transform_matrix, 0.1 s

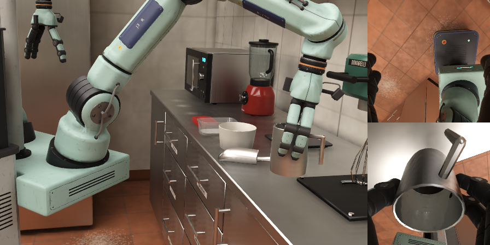R 196 -731 175, -7 16 -99, -94 -34 1, 74, tips 0 -51 176, 15 47 178, -15 45 178. L 342 295 299, 0 0 -100, 0 -100 0, 152, tips 0 92 177, 15 -91 178, -15 -91 178. Camera -733 -995 447, 83 50 -24, 53 -85 4
right matrix: 0.334 -0.940 -0.067 0.196 -0.927 -0.341 0.155 -0.731 -0.169 0.010 -0.986 0.175; gripper: 0.074; thumb: 0.000 -0.051 0.176; index: 0.015 0.047 0.178; middle: -0.015 0.045 0.178
left matrix: 1.000 0.000 0.001 0.342 0.000 -1.000 -0.001 0.295 0.001 0.001 -1.000 0.299; gripper: 0.152; thumb: 0.000 0.092 0.177; index: 0.015 -0.091 0.178; middle: -0.015 -0.091 0.178

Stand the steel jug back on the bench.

right matrix: 0.301 -0.951 -0.064 0.171 -0.937 -0.308 0.165 -0.765 -0.177 0.011 -0.984 0.175; gripper: 0.059; thumb: 0.000 -0.026 0.172; index: 0.015 0.026 0.175; middle: -0.015 0.026 0.175
left matrix: 1.000 0.000 0.000 0.342 0.000 -1.000 0.000 0.295 0.000 0.000 -1.000 0.299
